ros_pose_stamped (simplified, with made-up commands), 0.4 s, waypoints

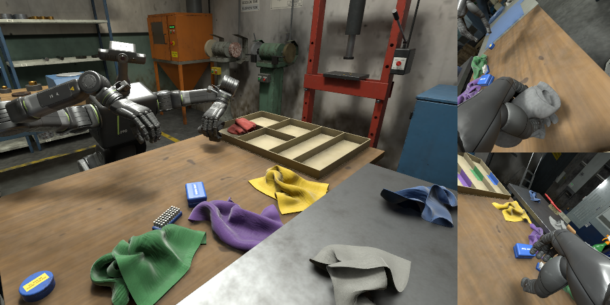R 629 -173 967, 24 11 -97, 88 40 26, 45, tips 15 17 124, 21 77 125, 4 77 125, -13 78 122, -28 79 110. L 535 172 862, 0 -2 -100, -7 100 -2, 16, tips 16 -34 123, 21 -65 125, 4 -65 125, -13 -62 122, -28 -64 109. Base. Camera 1356 -553 1272, -64 65 -42, 72 70 -2
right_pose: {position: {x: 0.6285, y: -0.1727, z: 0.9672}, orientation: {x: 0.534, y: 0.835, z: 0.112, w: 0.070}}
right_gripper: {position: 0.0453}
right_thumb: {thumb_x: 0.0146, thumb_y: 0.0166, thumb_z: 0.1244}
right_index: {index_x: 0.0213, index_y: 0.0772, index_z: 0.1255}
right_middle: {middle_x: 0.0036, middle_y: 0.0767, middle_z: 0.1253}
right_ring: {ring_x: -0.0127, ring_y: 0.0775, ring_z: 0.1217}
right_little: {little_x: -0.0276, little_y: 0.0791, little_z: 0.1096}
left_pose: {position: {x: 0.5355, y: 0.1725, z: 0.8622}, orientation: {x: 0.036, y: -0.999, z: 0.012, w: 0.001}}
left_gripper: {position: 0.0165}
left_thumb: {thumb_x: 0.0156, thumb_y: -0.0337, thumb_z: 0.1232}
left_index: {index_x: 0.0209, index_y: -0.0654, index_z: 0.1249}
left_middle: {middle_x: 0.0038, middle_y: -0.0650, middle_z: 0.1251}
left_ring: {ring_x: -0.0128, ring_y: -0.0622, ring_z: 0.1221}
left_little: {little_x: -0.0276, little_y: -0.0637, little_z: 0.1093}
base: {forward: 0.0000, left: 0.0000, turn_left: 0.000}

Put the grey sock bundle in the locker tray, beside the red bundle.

right_pose: {position: {x: 0.6286, y: -0.1728, z: 0.9668}, orientation: {x: 0.535, y: 0.835, z: 0.112, w: 0.070}}
right_gripper: {position: 0.0451}
right_thumb: {thumb_x: 0.0147, thumb_y: 0.0173, thumb_z: 0.1244}
right_index: {index_x: 0.0213, index_y: 0.0774, index_z: 0.1255}
right_middle: {middle_x: 0.0037, middle_y: 0.0767, middle_z: 0.1252}
right_ring: {ring_x: -0.0126, ring_y: 0.0777, ring_z: 0.1217}
right_little: {little_x: -0.0275, little_y: 0.0793, little_z: 0.1095}
left_pose: {position: {x: 0.5349, y: 0.2106, z: 0.8940}, orientation: {x: 0.070, y: -0.997, z: 0.027, w: -0.001}}
left_gripper: {position: 0.0157}
left_thumb: {thumb_x: 0.0145, thumb_y: -0.0328, thumb_z: 0.1235}
left_index: {index_x: 0.0207, index_y: -0.0647, index_z: 0.1250}
left_middle: {middle_x: 0.0038, middle_y: -0.0636, middle_z: 0.1248}
left_ring: {ring_x: -0.0127, ring_y: -0.0615, ring_z: 0.1220}
left_little: {little_x: -0.0276, little_y: -0.0626, little_z: 0.1093}
